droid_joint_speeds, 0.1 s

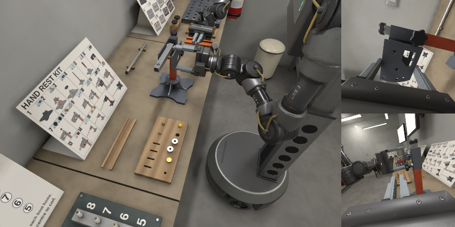R joints 58 37 -103 96 12 31 -124, 469 -10 226, 1 100 0, 100 -1 1, 10. L joints -1 12 -51 122 60 -17 -105, 499 162 250, 100 8 1, 1 0 -100, 85. Torso joints 877. Base. Camera 295 856 771, 20 -61 -77, -95 -33 1

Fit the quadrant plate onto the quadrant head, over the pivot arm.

[0.00, 0.00, 0.00, 0.00, 0.00, 0.01, 0.00, 0.91, 0.02, -0.02, 0.00, -0.03, -0.01, -0.01, 0.00, 0.30, 0.000, 0.000, 0.000, 0.00]
